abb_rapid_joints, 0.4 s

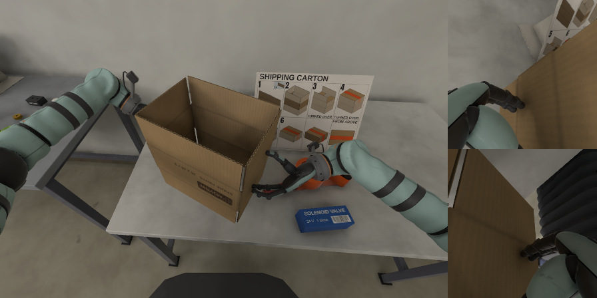R joints 26 55 -30 112 148 -73 167, 379 -95 226, 21 95 23, -61 31 -73, 81, tips 12 -8 103, 18 83 106, 3 90 105. L joints 64 49 -49 65 149 -98 67, 523 155 224, -67 -67 -32, -66 33 68, 81, tips 12 9 103, 18 -83 106, 4 -89 106. Torso joints 276. Base. Head 0 45. Camera 122 0 620, 64 0 -77, 0 -100 0
T_ROB_R: MoveAbsJ [25.9,55.1,-29.9,112.0,147.9,-73.3,167.1], vmax, fine, tool0;
T_ROB_R: g_MoveTo 80.6;
T_ROB_R: Set_thumb [12.5,-8.0,102.7];
T_ROB_R: Set_index [17.7,83.5,105.7];
T_ROB_R: Set_middle [3.4,89.8,105.2];
T_ROB_L: MoveAbsJ [63.5,49.2,-48.6,65.1,149.1,-97.5,66.6], vmax, fine, tool0;
T_ROB_L: g_MoveTo 80.6;
T_ROB_L: Set_thumb [12.1,8.8,102.6];
T_ROB_L: Set_index [17.8,-82.7,106.0];
T_ROB_L: Set_middle [3.6,-89.4,105.6];
Set_torso [276.4];
Set_base [0.0,0.0,0.0];
Set_head [-0.1,44.7];

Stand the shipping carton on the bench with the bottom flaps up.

T_ROB_R: MoveAbsJ [26.4,54.5,-30.2,112.0,147.4,-72.7,167.3], vmax, fine, tool0;
T_ROB_R: g_MoveTo 67.5;
T_ROB_R: Set_thumb [17.7,-6.1,103.3];
T_ROB_R: Set_index [18.8,73.7,107.3];
T_ROB_R: Set_middle [3.5,90.6,105.1];
T_ROB_L: MoveAbsJ [63.1,49.3,-48.6,66.7,148.6,-96.4,67.0], vmax, fine, tool0;
T_ROB_L: g_MoveTo 67.7;
T_ROB_L: Set_thumb [16.4,6.2,102.6];
T_ROB_L: Set_index [19.8,-74.7,107.0];
T_ROB_L: Set_middle [3.7,-89.2,105.5];
Set_base [0.8,27.6,0.1];
